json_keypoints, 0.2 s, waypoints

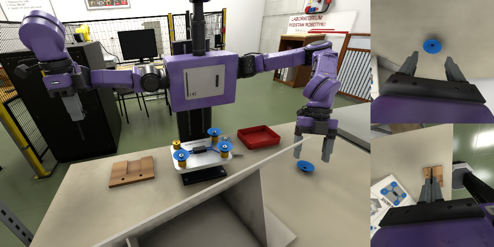R 390 -470 1049, 0 0 -100, -100 -4 0, 5. L 562 208 864, 34 -19 -92, 50 87 0, 68. Camera 898 -253 1254, -85 16 -49, 22 97 -7
{"right": {"points": [389.4, -469.3, 1169.0, 402.2, -469.2, 1049.0, 377.1, -470.1, 1049.0]}, "left": {"points": [520.9, 231.4, 973.9, 583.5, 246.2, 863.5, 539.7, 169.9, 863.5]}}

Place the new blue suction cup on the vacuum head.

{"right": {"points": [389.3, -469.4, 1169.1, 399.6, -469.3, 1049.1, 379.6, -470.1, 1049.0]}, "left": {"points": [516.8, 229.8, 953.8, 579.5, 244.5, 843.4, 535.6, 168.2, 843.4]}}
